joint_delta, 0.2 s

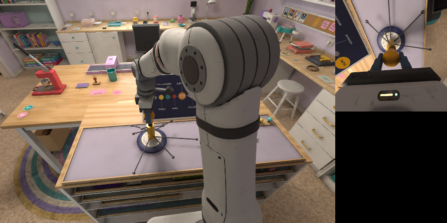R joints -20 15 107 0 58 -61, 504 163 179, 0 0 -100, -99 16 0, 45. Torso joints 520. Base. Camera 6 141 658, 73 -8 -67, -11 -99 0

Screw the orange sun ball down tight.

R499499502500499665497 B500500500
